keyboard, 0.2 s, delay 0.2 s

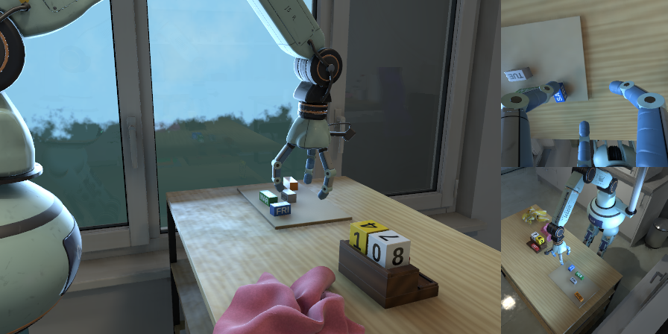R 114 256 864, -8 100 6, -31 3 -95, 85, tips 0 -50 147, 44 25 147, -44 25 147. Base. Camera 352, 0 24 97, 100 0 0

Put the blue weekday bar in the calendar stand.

> a12 f12 w15 e6 l1 x1
